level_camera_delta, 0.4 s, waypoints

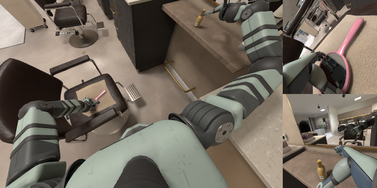R 407 284 675, -42 50 76, 86 -6 51, 81, tips 12 -31 89, 18 110 90, 3 110 91, -11 111 88. L -443 795 279, -1 100 1, 65 1 -76, 81, tips 13 31 89, 18 -110 89, 3 -111 91, -10 -111 87. Camera 793, 0 90 43, 100 0 0

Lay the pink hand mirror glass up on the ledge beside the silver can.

R479498496499497497500t500500500i500500500m500500500r500500500 L500497500501501499500t500497504i500504503m500503503r500503503
